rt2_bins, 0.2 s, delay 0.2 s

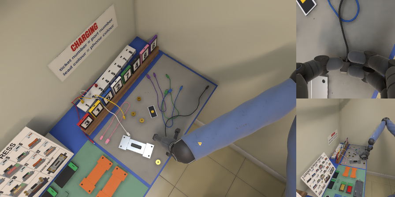R 304 -746 837, 11 -35 -93, -82 50 -29, 8, tips 0 -16 159, 15 13 160, -15 15 161. Base. Camera 427 -610 1880, -8 -35 -94, -98 19 1

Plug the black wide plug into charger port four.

0 128 128 128 128 128 128 248 128 131 127 128 130 127 128 125 128 128 128 128
